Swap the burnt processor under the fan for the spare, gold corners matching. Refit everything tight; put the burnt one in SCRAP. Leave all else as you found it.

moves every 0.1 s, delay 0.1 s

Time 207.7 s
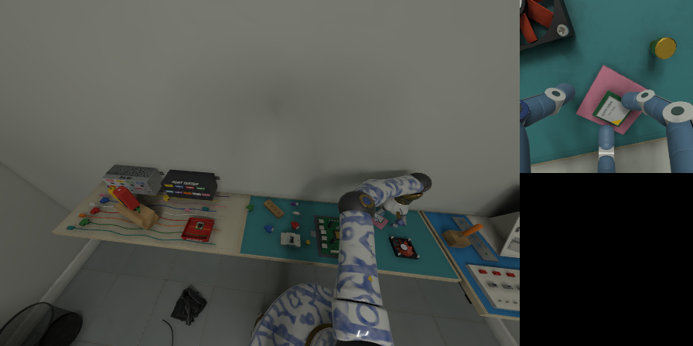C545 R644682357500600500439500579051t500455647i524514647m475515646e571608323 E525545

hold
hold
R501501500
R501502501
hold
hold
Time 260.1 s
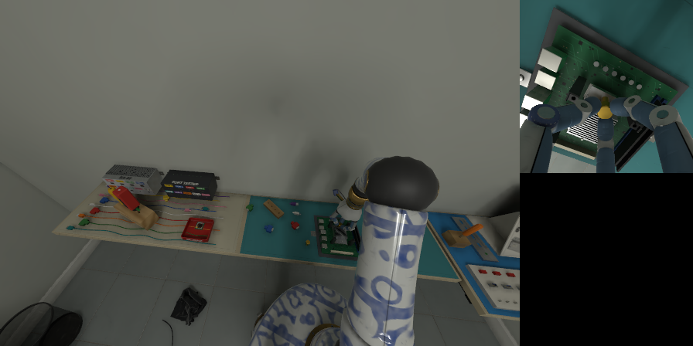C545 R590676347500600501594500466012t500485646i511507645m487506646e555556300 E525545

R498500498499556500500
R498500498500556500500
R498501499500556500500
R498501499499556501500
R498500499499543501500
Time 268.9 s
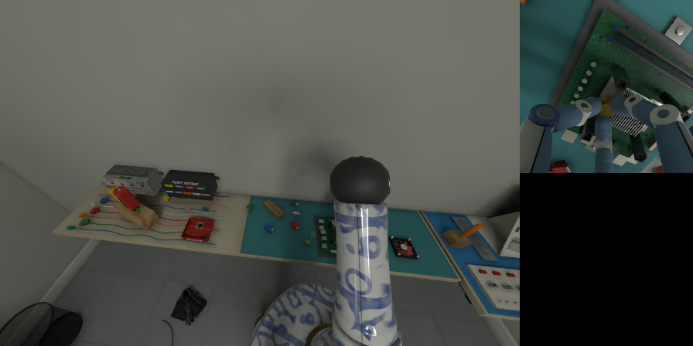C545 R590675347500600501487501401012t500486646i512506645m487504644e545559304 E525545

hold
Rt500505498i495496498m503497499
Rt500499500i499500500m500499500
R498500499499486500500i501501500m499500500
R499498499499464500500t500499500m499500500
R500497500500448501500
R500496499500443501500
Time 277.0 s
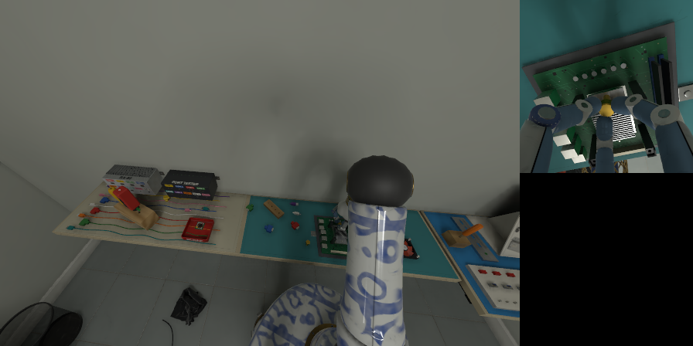C545 R590675347500600500562500422014t500485646i513507646m487505646e551557301 E525545

R500497499500444501500t500498500i502501500m498501500
R501496499500443500500t500498500
R501497500500443500500t500498500m499501500
R501499500500443500500i501501500m499502500
R501500500500443500500m499502500
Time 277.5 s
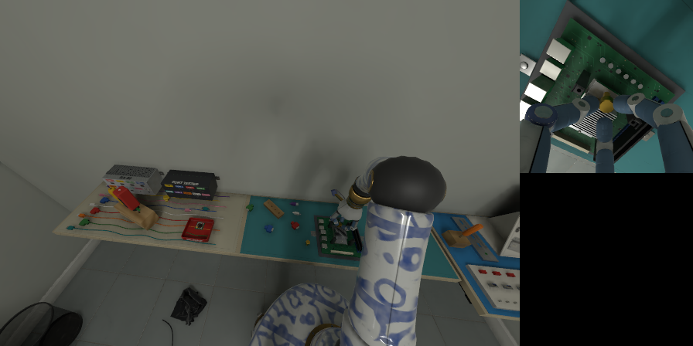C545 R590674347500600500598500519019t500482646i515508646m485507646e561553296 E525545

R500500501500443500500t500499500m499502501
R500499501500444500500i501501501
R500500500500444500500
R500500500500443501500m500501500
R500500501499443500500
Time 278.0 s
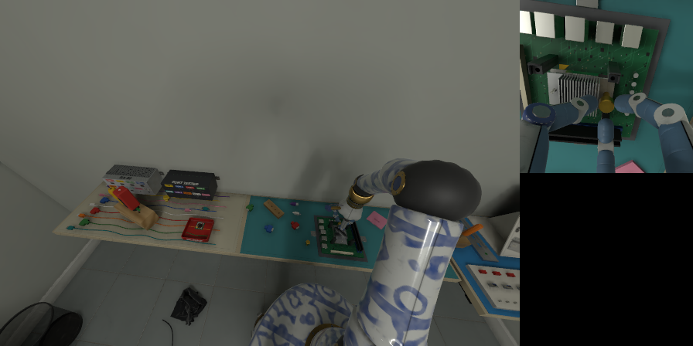C545 R590674347500600500540499592022t500481646i517509647m483509647e568553293 E525545

R500500501500444500500
R500500500500444500500
R500500499500443500500
R499500500499443500500
R499500500499444500500
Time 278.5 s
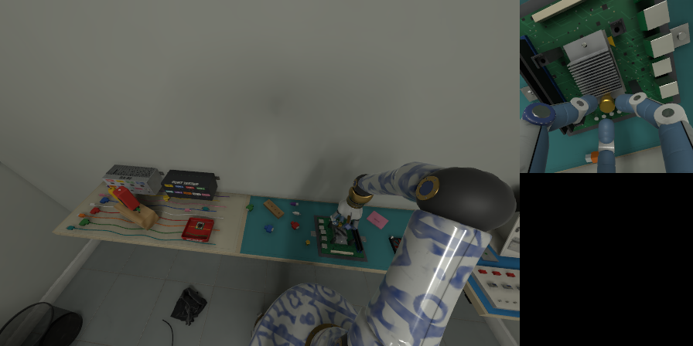C545 R590674347500600500438500578022t500481646i517510647m484510646e577554290 E525545

R500500500500444500500
R500500500500443500500
R499500500500443500500
R499500500500443500500
R500499499500443500500
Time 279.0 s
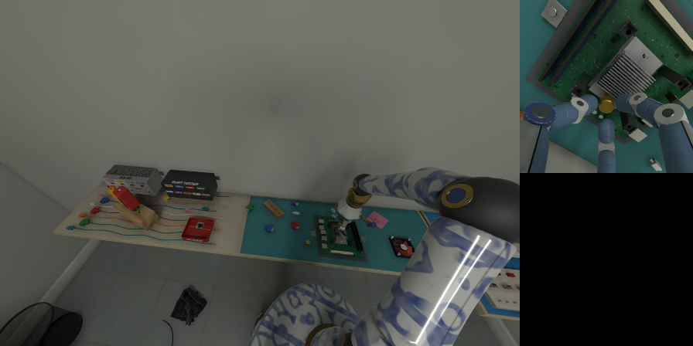C545 R589674348500600500404500472022t500481646i517510647m484510646e587557286 E525545

R500500499499444500500
R500500499500444500500
R500502499500443501500
R500503499500447500500
R501504500500467500500
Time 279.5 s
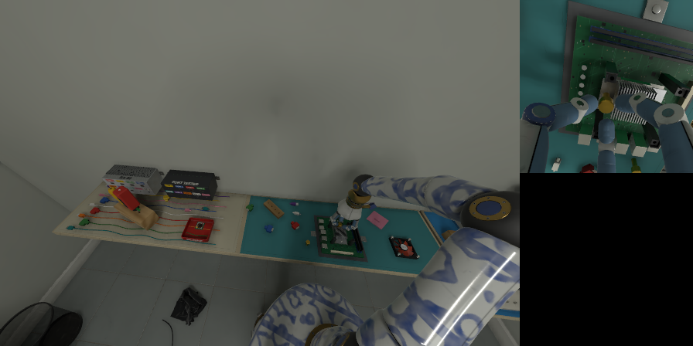C545 R589674347500600500479500402022t500481646i517510647m484510646e597561283 E525545

R500504500
R500503500500499500500
hold
hold
hold
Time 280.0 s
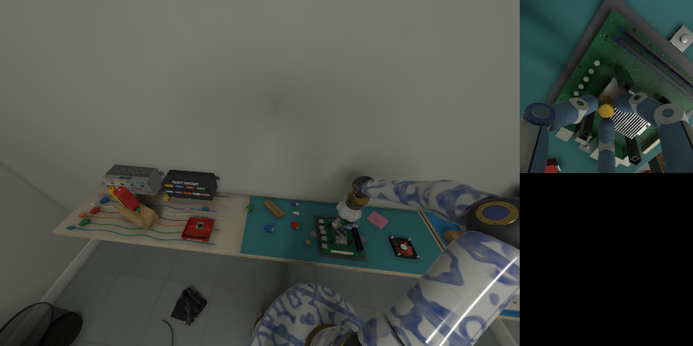C545 R589676347500600500498500400022t500481646i517510647m484510646e598562283 E525545

Rt500505500i495497499m504498500
hold
Ri496498500m504498500
Rt500504498i495497497m505497497
Rt500509495i488493493m511493493
Rt500510495i487492492m512493493
Rt500509495i488493493m510494494
Rt500510495i487492492m512493493
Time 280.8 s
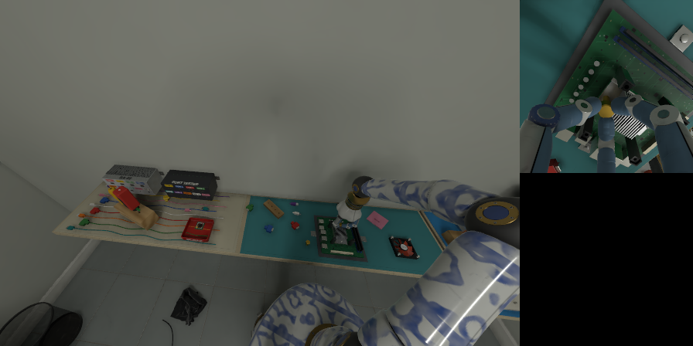C545 R589676347500600500497500400013t500485646i512507646m488507645e598562283 E525545

R500499500500513500500
R500499500500536500500
R500499501500552500500
R500499501500558500500t500512493i484491490m514491491
R500499500500558500500t500514492i482490488m516490489
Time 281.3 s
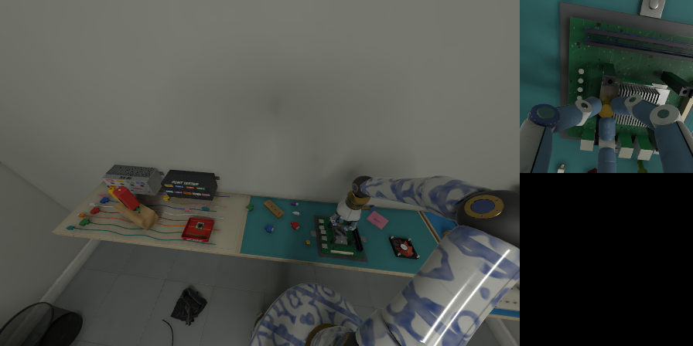C545 R589676347500600500434500424012t500486646i512507645m489508645e592559286 E525545

R500499501500558500500t500515492i480489487m518488488
R501501501500559500500i479491487m511486491
R501501500500558499500t500510495i485494492m505489496
R501501500500558499500t500506497i489497495m499492499
R501501500500558500500t500503499i494500498m495494501
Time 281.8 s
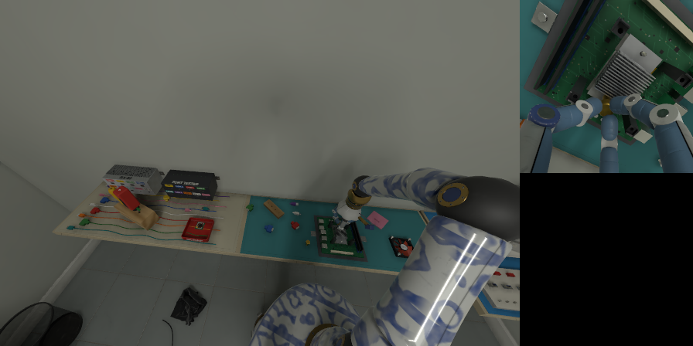C545 R590675348500600500403500524011t500486645i513505645m492508644e582556289 E525545

R501501500500558500500
R501501500500558500500
R501501500500558500500m499496500
R500501500500558500500t500503499i491500497
R500501500500558500500i491501497m503499499
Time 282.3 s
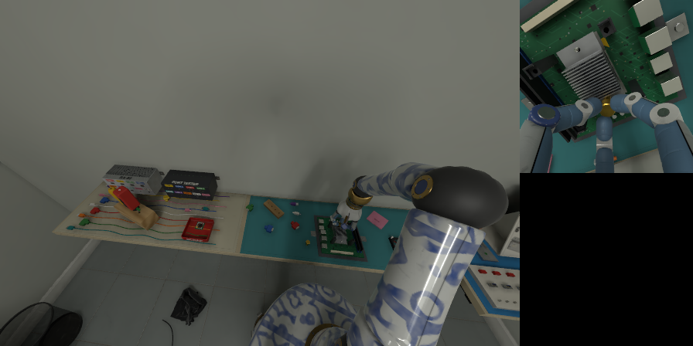C545 R590675347500600500467500594013t500486645i514505646m487505645e575554292 E525545

R500501500500558500500
R501502500500559500500
R500502500500558501500i493503498
R500502499500558500500
R501503499499558500500
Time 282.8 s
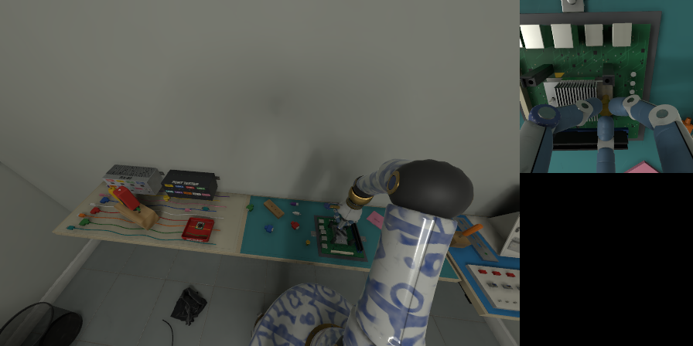C545 R590675347500600501569500572010t500486645i511505645m488506645e566554295 E525545

R500503499499558500500
R500503499499558500500
R500503498500545500500
R500503499500522500500i497500499
hold
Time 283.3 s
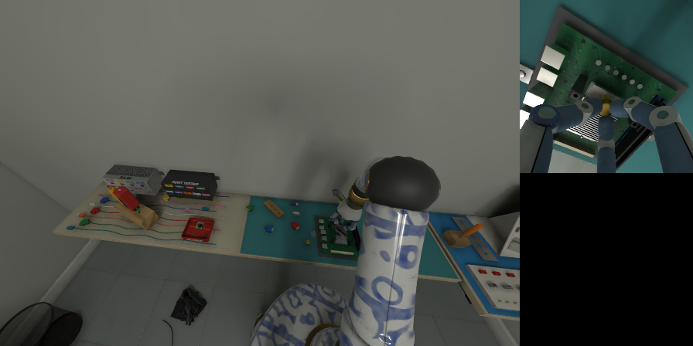C545 R590675347500600501599500486009t500487645i510507644m489506645e558555299 E525545

hold
Rt500501499i498500499
R500502499499495500500i499500500m500499500
R500500499499475500500t500499500i500501500m499500500
R500499499500453500500t500499500i501501500m499501500
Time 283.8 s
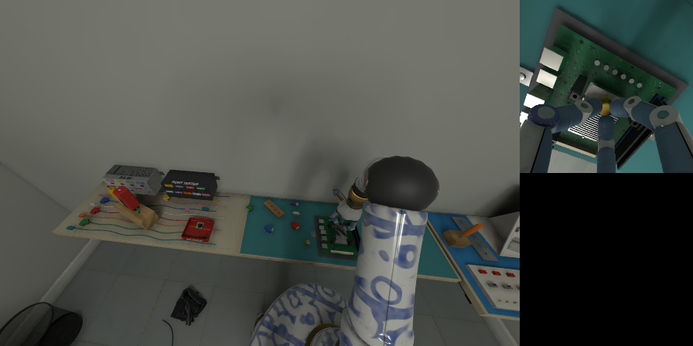C545 R590675347500600500600500491010t500486645i510507644m489506645e558555299 E525545

R500497499500443500500t500498500i502501500m498502500
R500496500500442500500
R500498500500442500500t500498501i502501501
R501499500500442500500t500497501i503501501m498501501
R501500500499442500500i504501502m498501501
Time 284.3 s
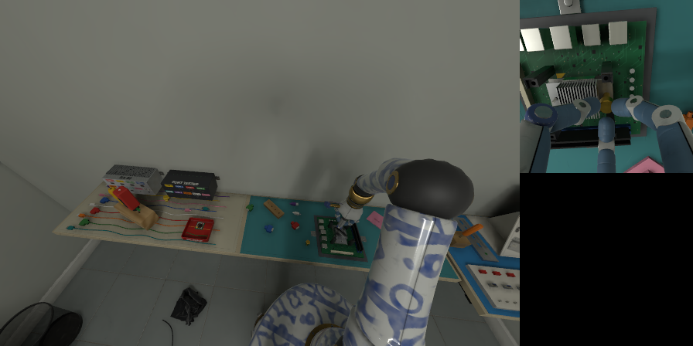C545 R590674347500600500556500583015t500484646i512508645m487508645e565553295 E525545

R500500501499442500500m497501501
R499500501500442500500m498501501
R500500500500442501500i502501501
R500500500500442500500
R500500500500442500500
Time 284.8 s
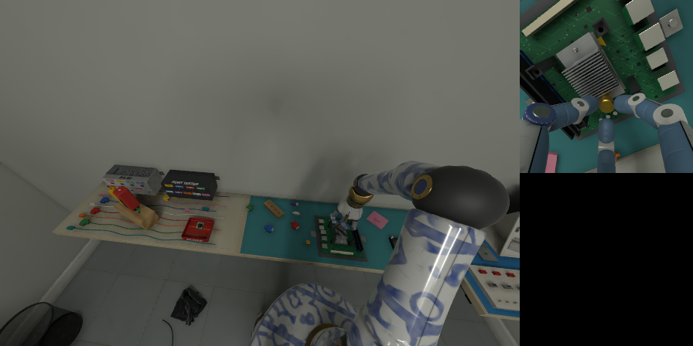C545 R590674348500600500452500587021t500482646i516509647m484509646e574554291 E525545

R499500499500442500500t500499501
R499500500500442500500
R499500500500442500500
R500500500499442500500
R500500499499442500500
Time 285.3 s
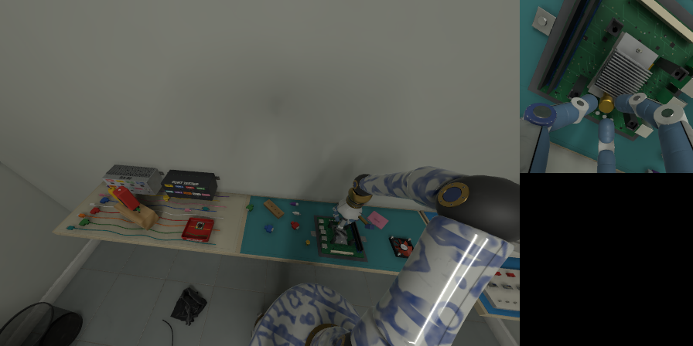C545 R590674347500600500401500485022t500481647i516510647m484509646e585556287 E525545

R500500500500442500500
R500500499500443500500
R500500499500442500500
R500501499500442501500
R500503500500446500500
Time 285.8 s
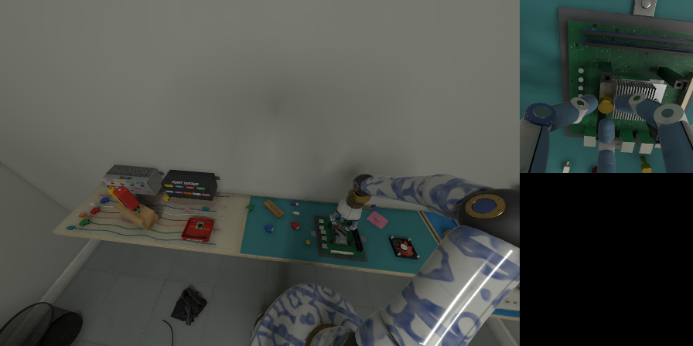C545 R589674347500600500458500409022t500481647i517510647m484509646e592559284 E525545

R500505500500467500500
R500505500500489500500
hold
hold
hold
R500500500t500505500i496497500m504498500
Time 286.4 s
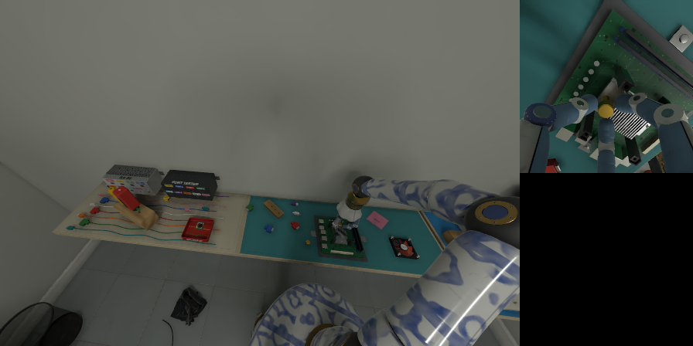C545 R590676347500600500498500400022t500481647i517510647m484509646e597562283 E525545

Rt500506498i494496497m506497498
Rt500503500i498499500m502499500
Rt500503499i497498499m503498499
Rt500509496i490495495m509495495
Rt500514493i483490490m516490490
R500500500500513500500t500515492i483490489m517490489
R500499500500536500500t500513493i485491490m515491491
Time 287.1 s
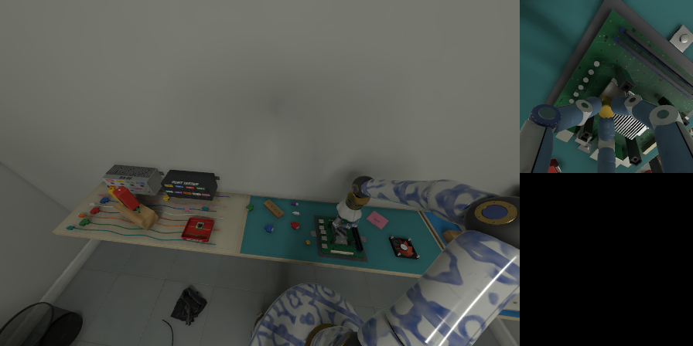C545 R589676347500600500490500401012t500486646i512506646m488507645e597562284 E525545

R500499500500553500500i485492491
R500499500500558500500i483493491m512490492
R500499500500559500500i482494490m511489492
R500499500500559500500i481495490m511488492
R500500500500559500500m507484493
